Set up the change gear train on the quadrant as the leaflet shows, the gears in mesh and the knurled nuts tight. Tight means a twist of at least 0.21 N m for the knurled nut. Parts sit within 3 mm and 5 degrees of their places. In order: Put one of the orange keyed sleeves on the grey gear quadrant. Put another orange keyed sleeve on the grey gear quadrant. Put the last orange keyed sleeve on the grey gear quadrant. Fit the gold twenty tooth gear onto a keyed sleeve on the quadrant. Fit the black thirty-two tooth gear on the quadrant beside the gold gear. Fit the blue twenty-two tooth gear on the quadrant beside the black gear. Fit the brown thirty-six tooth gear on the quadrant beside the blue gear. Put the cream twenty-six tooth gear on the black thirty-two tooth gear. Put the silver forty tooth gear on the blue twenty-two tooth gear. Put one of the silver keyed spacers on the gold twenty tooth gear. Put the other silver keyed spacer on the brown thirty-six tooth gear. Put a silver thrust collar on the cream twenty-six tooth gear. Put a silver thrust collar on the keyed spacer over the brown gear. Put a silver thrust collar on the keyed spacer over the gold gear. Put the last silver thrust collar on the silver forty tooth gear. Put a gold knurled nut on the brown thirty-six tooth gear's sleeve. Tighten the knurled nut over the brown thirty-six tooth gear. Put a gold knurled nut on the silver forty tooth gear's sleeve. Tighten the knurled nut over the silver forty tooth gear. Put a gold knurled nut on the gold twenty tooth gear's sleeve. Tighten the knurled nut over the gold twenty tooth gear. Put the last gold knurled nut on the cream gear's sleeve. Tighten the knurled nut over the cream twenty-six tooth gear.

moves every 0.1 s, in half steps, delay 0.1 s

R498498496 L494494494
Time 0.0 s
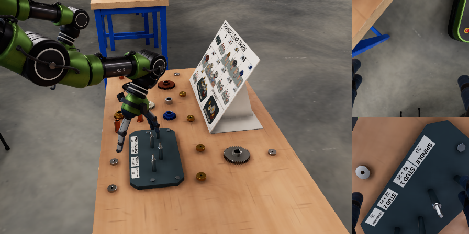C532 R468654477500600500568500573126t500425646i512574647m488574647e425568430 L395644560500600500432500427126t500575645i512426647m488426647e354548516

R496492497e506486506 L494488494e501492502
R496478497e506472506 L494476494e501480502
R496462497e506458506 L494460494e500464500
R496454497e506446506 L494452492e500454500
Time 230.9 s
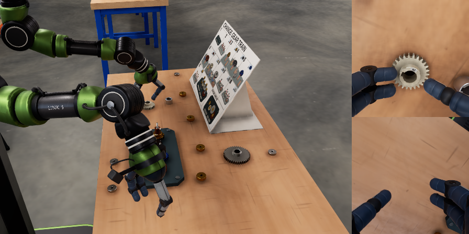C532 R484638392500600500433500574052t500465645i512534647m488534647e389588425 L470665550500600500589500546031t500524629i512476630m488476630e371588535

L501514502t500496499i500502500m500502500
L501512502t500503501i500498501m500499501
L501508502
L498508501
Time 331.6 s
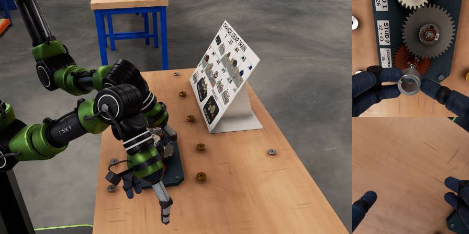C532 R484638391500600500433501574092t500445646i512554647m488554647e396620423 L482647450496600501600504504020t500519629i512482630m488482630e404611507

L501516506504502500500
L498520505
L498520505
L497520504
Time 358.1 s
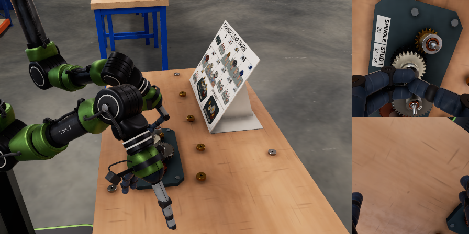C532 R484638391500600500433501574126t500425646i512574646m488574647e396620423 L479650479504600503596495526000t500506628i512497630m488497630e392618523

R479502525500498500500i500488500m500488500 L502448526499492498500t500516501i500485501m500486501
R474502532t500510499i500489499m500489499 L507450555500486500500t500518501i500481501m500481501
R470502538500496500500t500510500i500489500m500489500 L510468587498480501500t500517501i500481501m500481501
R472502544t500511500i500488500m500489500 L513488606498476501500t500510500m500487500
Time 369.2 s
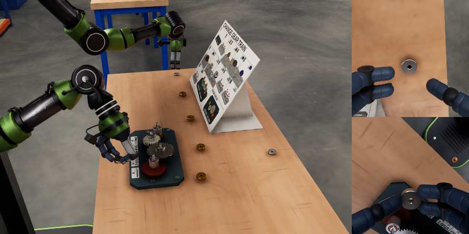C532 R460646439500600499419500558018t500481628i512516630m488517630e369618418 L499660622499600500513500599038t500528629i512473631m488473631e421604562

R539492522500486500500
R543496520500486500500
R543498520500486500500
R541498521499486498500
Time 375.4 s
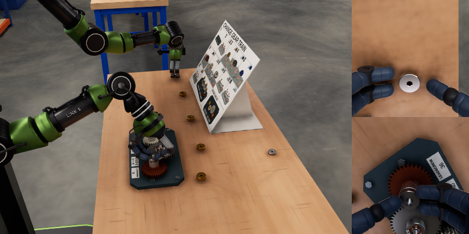C532 R481655450503600497407504536019t500481628i512516629m488517630e386620425 L498670622500600500513500599038t500528629i512473631m488473631e421604562

Rt500492501i500509501m500509500
Rt500494501i500508501
Ri500506501
Lt500496501i500505500m500504500
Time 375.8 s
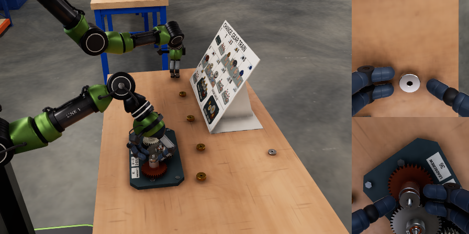C532 R481655450503600497407504536035t500473629i512524630m488525630e386620425 L498670622500600500513500599038t500528629i512473631m488473631e421604561

Ri500502500 Lt500495500m500505500
Lt500495500i500505500m500505500
Ri500501500 L498504496t500495500i500505500m500505500
R499500498 Lt500495500i500505500m500505500
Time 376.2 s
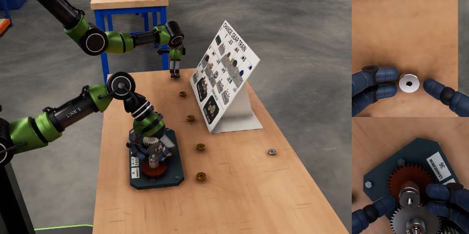C532 R481655450503600497407504536037t500473629i512527630m488527630e386620425 L498670622500600500513500599029t500524629i512478631m488478631e421604562

Lt500495500i500505500m500505500
Lt500496501i500505500m500505500
Lt500496501i500505500m500505500
Lt500501500i500501499m500501499
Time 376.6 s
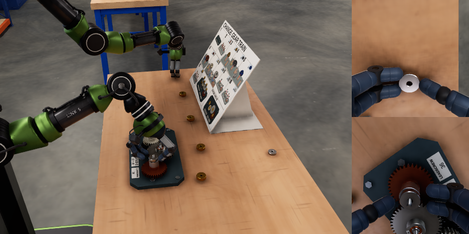C532 R481655450503600497407504536037t500473629i512527630m488527630e386620425 L498670622500600500513500599019t500519629i512483631m488482631e421604562

Lt500498499i500501499m500502499
Lt500496498i500503498m500503498
Lt500496498
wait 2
R497488499 L496498497
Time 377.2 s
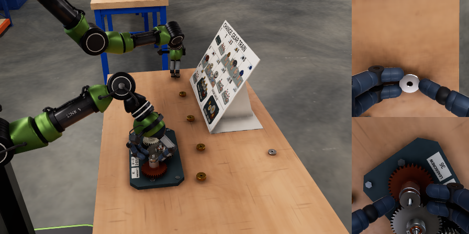C532 R481655450503600497407504536037t500473629i512527630m488527630e386620425 L498670622500600500513500599018t500518628i512484631m488483631e421604562

R497474499 L496496497
R498456501 L496490497
R503442501 L497484499
R510434497 L497478499
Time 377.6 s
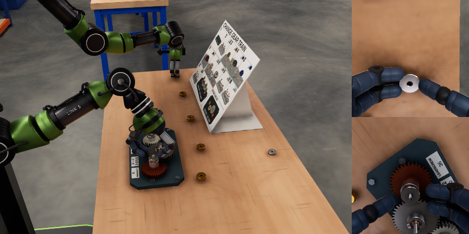C532 R481651451503600497407504536037t500473629i512527630m488527630e386620426 L498670622499600500513501599018t500518628i512484631m488483631e421604561

R519436492 L497476499
R538450487 L496472497
R556468482501500502500 L496468493500502500500
R567482478 L493466474500508500500
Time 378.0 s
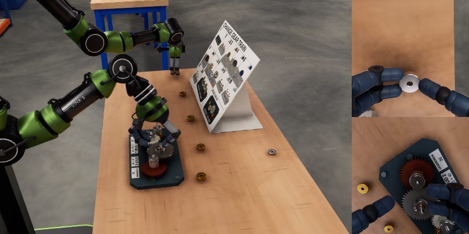C532 R485642450503600497407504536037t500473629i512527630m488527630e391620428 L498666622500600500513500599018t500518628i512484631m488483631e420604561

R572492478501500502500 L491470453500514500500
R572498478 L490480435500518500500
R572500478 L491486428500522500500
R572500478503500501500 L491492423500524500500
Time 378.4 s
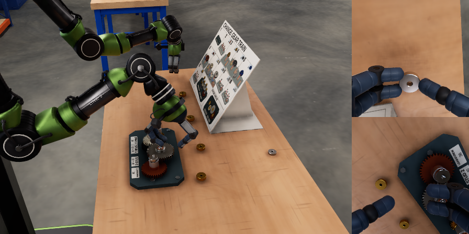C532 R497641447502600497407502536037t500473629i512527630m488527630e401619430 L497662615500600500520500598018t500518628i512484631m488483631e417607558

R576500478 L492496421500524500500
R577500479 L492498421500524500500
R576500480 L490498421500524500500
R575498479502500499500 L487498421500524500500
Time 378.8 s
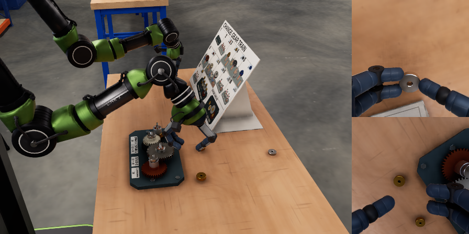C532 R509641443501600498407501536037t500473629i512527630m488527630e412616432 L496662603500600500533500594018t500518628i512484631m488483631e411611552

R572498478 L487498421498524501500
R566498479 L487498421498524501500
R556498482 L488498422498524501500
R544498486500500500500 L490498421500524500500
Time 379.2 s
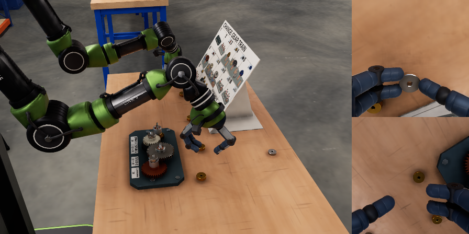C532 R520641440501600499407501536037t500473629i512527630m488527630e421613432 L494662590499600500545500589018t500518628i512484631m488483631e405614546

R535498488 L492498421500524500500
R523500492 L489500420500524500500
R513500495 L489498420499522498500
R505500497502500499500 L487498421499524498500
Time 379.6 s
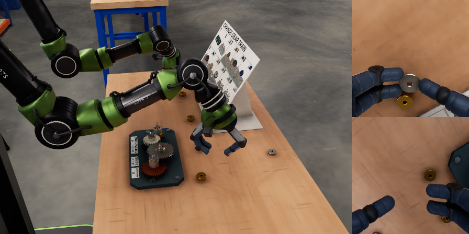C532 R526641438500600499407500536037t500473629i512527630m488527630e427611432 L493662578499600501557500582018t500518628i512484631m488483631e400616542

L487496421500524500500
L487496421498524501500
L488494422498524501500
L489492424498524501500
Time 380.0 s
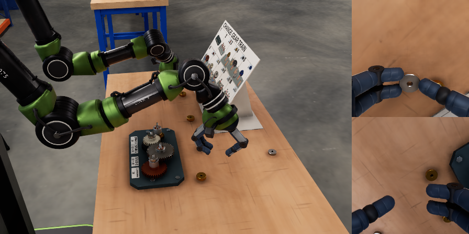C532 R527641438500600500407500536037t500473629i512527630m488527630e428610432 L491662565499600501567500574018t500518628i512484631m488483631e395618539

L491488423500522500500
L490484426500522500500
L490478426500522500500
L491472428497522499500
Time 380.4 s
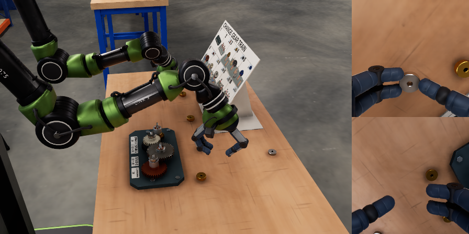C532 R527641438500600500407500536037t500473629i512527630m488527630e428610432 L490660553499600501576500565018t500518628i512484631m488483631e392619537

L491468428497522499500
L489466429498522501500
L488466427500522500500
L488466427500522500500
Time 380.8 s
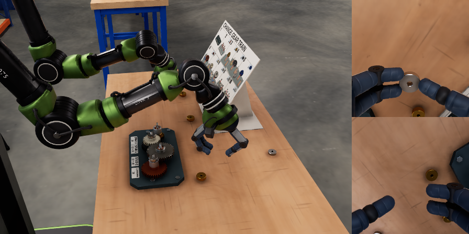C532 R527641438500600500407500536037t500473629i512527630m488527630e428610432 L489655542499600500583500556018t500518628i512484631m488483631e390619535

L490466426500522500500
L491466428498522501500
L489468429498522501500
L488470430500522500500
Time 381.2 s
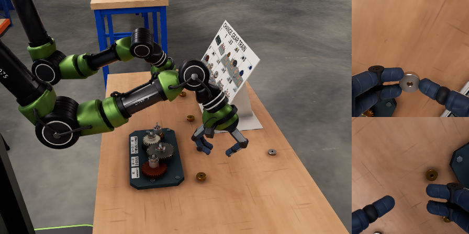C532 R527641438500600500407500536037t500473629i512527630m488527630e428610432 L487650530499600501589500545018t500518628i512484631m488483631e389619533

L487472428500522500500
L488478425500524500500
L489482424498524501500
L490486421498524501500
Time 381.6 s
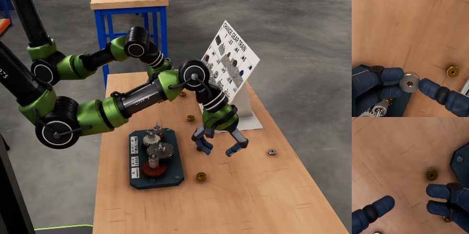C532 R527641438500600500407500536037t500473629i512527630m488527630e428610432 L486646519499600501594500534018t500518628i512484631m488483631e390619532

L490490421498524501500
L489494420500524500500
L487496421499524498500
L487498421499524498500
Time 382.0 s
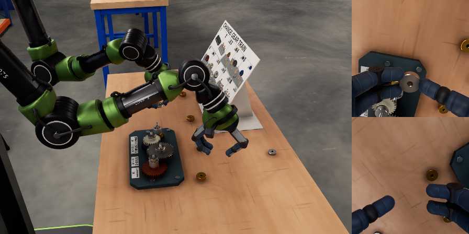C532 R527641438500600500407500536037t500473629i512527630m488527630e428610432 L485645506499600501598501521018t500518628i512484631m488483631e391619530

L488500422497522499500
L490506433498520501500
R498498501 L490512447498516501500
L492520468
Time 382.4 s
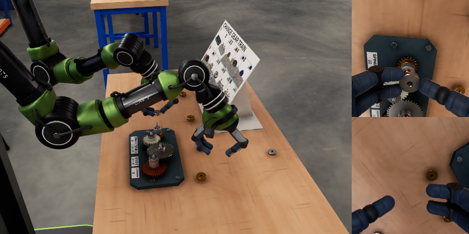C532 R527641438500600500407500536037t500473629i512527630m488527630e428610432 L483645495499600501600500510018t500518628i512484631m488483631e391618528

L496522484500506500500
L497520495
L499516498
hold
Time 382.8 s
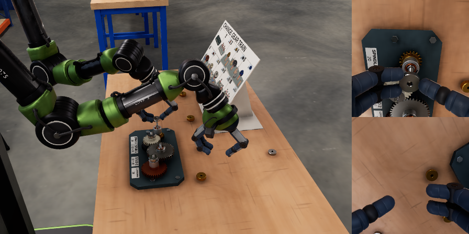C532 R527641438500600500407500536037t500473629i512527630m488527630e428610432 L483649492499600501600501506018t500518628i512484631m488483631e391618527

hold
hold
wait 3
L497498504
R496498502
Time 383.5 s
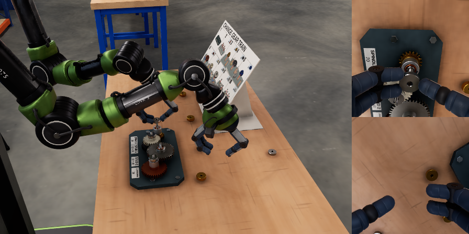C532 R527641438500600500407500536037t500473629i512527630m488527630e428610432 L483649491499600501600501506018t500518628i512484631m488483631e391618527

L497500504
hold
hold
R498498501 Lt500497500i500503498m500504498
hold
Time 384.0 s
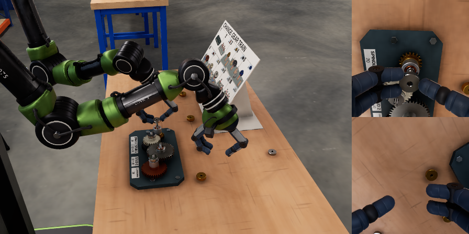C532 R527641438500600500407500536037t500473629i512527630m488527630e428610432 L483650492499600501600501506018t500518628i512484631m488483631e391618527

hold
hold
L498500501
hold
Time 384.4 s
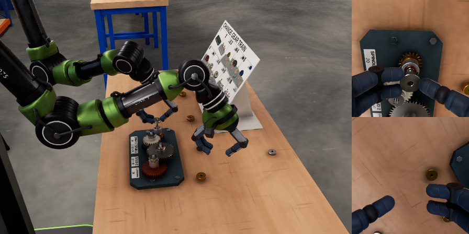C532 R527641438500600500407500536037t500473629i512527630m488527630e428610432 L483650492499600501600501506018t500519630i512484630m488483630e391618527

L499502503
hold
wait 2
L497502499499500494500
L496502500499500489500
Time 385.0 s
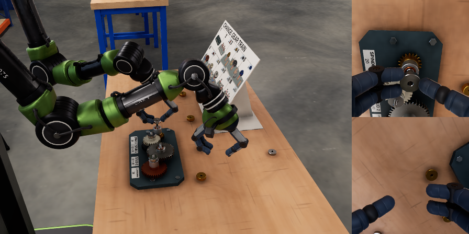C532 R527641438500600500407500536037t500473629i512527630m488527630e428610432 L483650492499600501600501506018t500519630i512484630m488483630e390618528

L496504500498500488500
L496504502499500489500
L498506501t500496498i500503499
R498498501 L498506501i500502500m500502500
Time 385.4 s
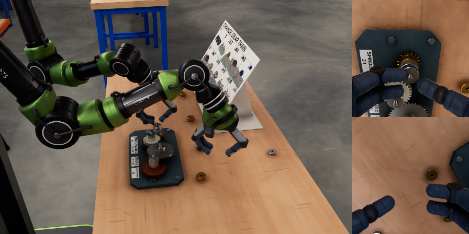C532 R527641438500600500407500536037t500473629i512527630m488527630e428610432 L483651492505600500600495506013t500516629i512486629m488486629e387619529

L498506501t500497502i500503502m500503502
L498506501t500497502i500503502
Li500503501m500504501
Lt500495500i500505500m500505500
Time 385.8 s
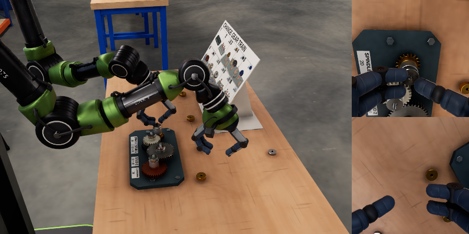C532 R527641438500600500407500536037t500473629i512527630m488527630e428610432 L483652492506600500600494506007t500513629i512489630m488488630e387619529

Lt500495500i500505500m500505500
Lt500495500i500505500m500505500
Lt500499500i500501500m500501500
Lt500498498i500501499m500501499
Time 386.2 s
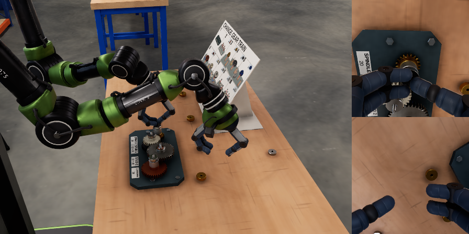C532 R527641438500600500407500536037t500473629i512527630m488527630e428610432 L483652492506600500600494506000t500508630i512494631m488494631e387619529

hold
Lt500503499i500495500m500496500
L496498502t500514501i500486501m500486501
Lt500520502i500481501m500481501
Lt500517501i500483500m500483500
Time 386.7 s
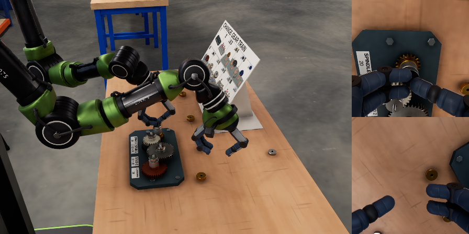C532 R527641438500600500407500536037t500473629i512527630m488527630e428610432 L483652492506600500600494506004t500511629i512490630m488490630e387619529

Lm500489500
hold
hold
hold
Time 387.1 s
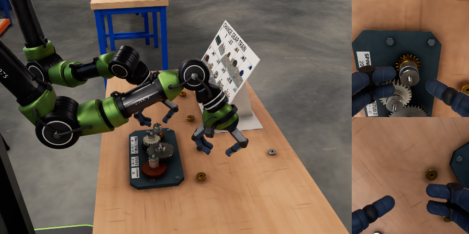C532 R527641438500600500407500536037t500473629i512527630m488527630e428610432 L483652492506600500600494506037t500527630i512474630m488474631e387619529

L497482499
L498464501
L495440507500498500500
L488428520500494500500
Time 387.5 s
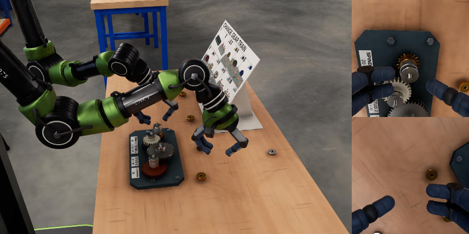C532 R527641438500600500407500536037t500473629i512527630m488527630e428610432 L483649492506600500600494506038t500528630i512473630m488473631e387619529

L476436544499486503500
L465456566499476503500
L458480583500470504500
L455492590500468504500
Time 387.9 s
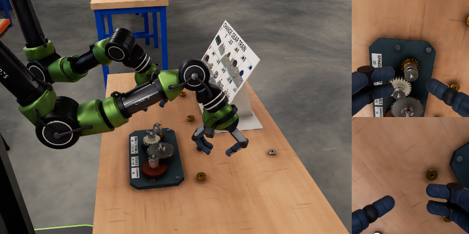C532 R527641438500600500407500536037t500473629i512527630m488527630e428610432 L479640499505600500599495514038t500528630i512473630m488473631e387619530

L454498592500466504500
L452500593500466504500
L450500594500466504500
L449500592500466504500
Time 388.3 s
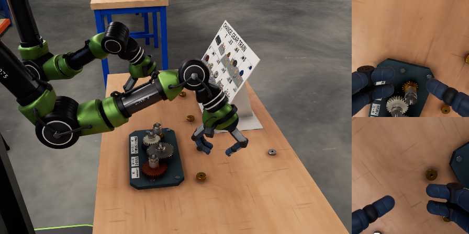C532 R527641438500600500407500536037t500473629i512527630m488527630e428610432 L472640514503600500595497532038t500528630i512473630m488473631e380620534

L449500592500466504500
L451500591502466504500
L458500583502470504500
L463500572501474502500
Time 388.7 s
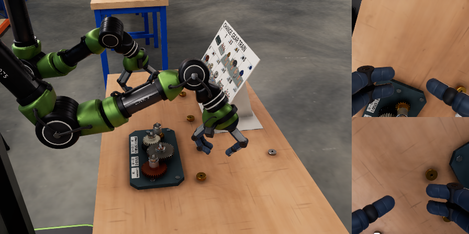C532 R527641438500600500407500536037t500473629i512527630m488527630e428610432 L465640529501600500587499549038t500528630i512473630m488473631e372620536

L473498555501480502500
L477498542501484502500
L484498529501488502500
L488500520
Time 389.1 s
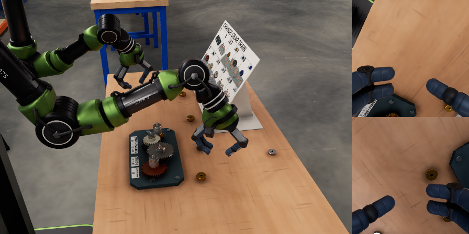C532 R527641439500600500407500536037t500473629i512527630m488527630e428610432 L461640538500600500581500558038t500528630i512473630m488473631e368620536

L492500511
L494500506500498500500
hold
hold
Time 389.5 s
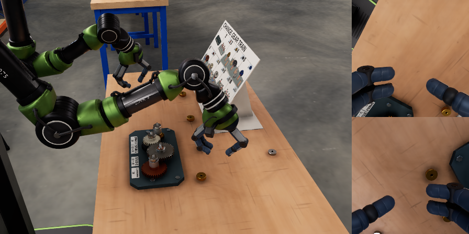C532 R527641438500600500407500536037t500473629i512527630m488527630e428610432 L460640540499600500580500560038t500528630i512473630m488473631e367620536

hold
B501500500
B507500500
B518500500
B531500501
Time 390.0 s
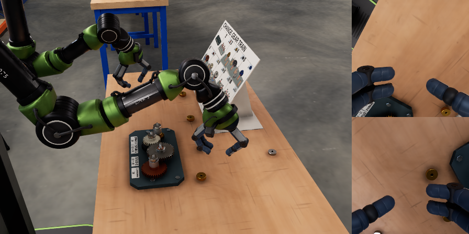C532 R527641439501600500407501536037t500473629i512527630m488527630e429610432 L460640540500600500580500561038t500528630i512473630m488473631e368620536

B541500501
B547500501
B549500501
B545500501
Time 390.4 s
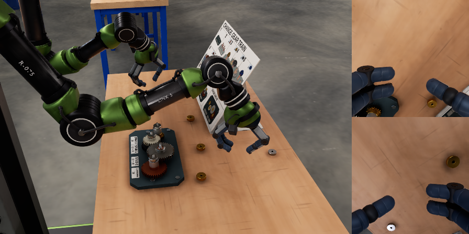C532 R544641441501600500407501536037t500473629i512527630m488527630e445610434 L476640542500600500579500561038t500528630i512473630m488473631e384620538

L493496499 B537500500
B527500500
B514500500
hold
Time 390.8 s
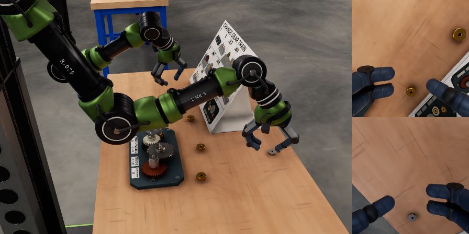C532 R561642443500600500407500536037t500473629i512527630m488527630e461610436 L494640544499600500579501561038t500528630i512473630m488473631e400620540

hold
hold
hold
hold
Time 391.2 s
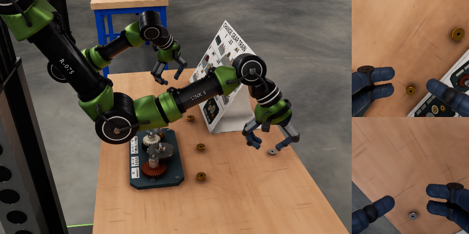C532 R560641443501600500407501536037t500473629i512527630m488527630e462610436 L493640543500600500579500561038t500528630i512473630m488473631e401620540

hold
hold
hold
R496496502
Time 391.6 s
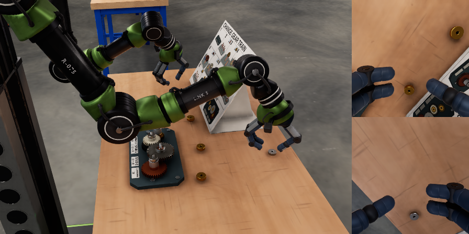C532 R562641443500600500407500536037t500473629i512527630m488527630e463610436 L494640544499600500579501561038t500528630i512473630m488473631e401620540

R502500512
R512504527 L500500500
R522510550
R528514566
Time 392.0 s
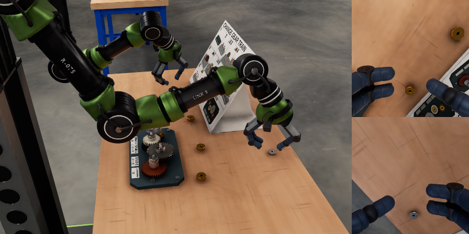C532 R562641444501600500407501536037t500473629i512527630m488527630e463610436 L494640544500600500579500561038t500528630i512473630m488473631e401620540

R531516576
R531514581
R531516583
R529518584
